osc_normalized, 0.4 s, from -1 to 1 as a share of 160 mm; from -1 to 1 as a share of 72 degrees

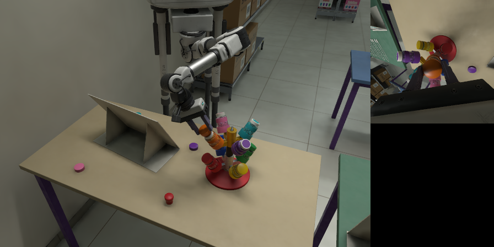R 782 -16 283, 9 50 -86, -30 -81 -50, 45. Base. Camera 1608 -149 926, -80 6 -59, 9 100 -2

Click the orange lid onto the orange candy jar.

[0.001, 0.017, -0.029, 0.000, 0.000, 0.000, 0.35, 0.000, 0.000, 0.000]
